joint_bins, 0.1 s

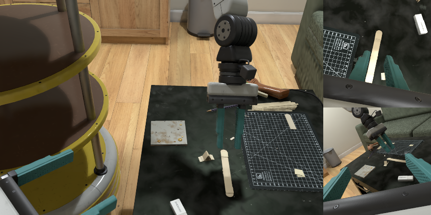R joints 30 94 10 64 47 78 32, 579 -63 201, -6 99 -16, 99 4 -12, 110. L joints 63 92 43 85 104 -19 -35, 613 289 80, 36 -37 -86, -70 -71 1, 30. Camera 916 -197 618, -59 53 -61, 67 74 0

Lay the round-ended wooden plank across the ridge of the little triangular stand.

128 128 128 128 128 128 128 255 128 129 129 127 129 127 125 70
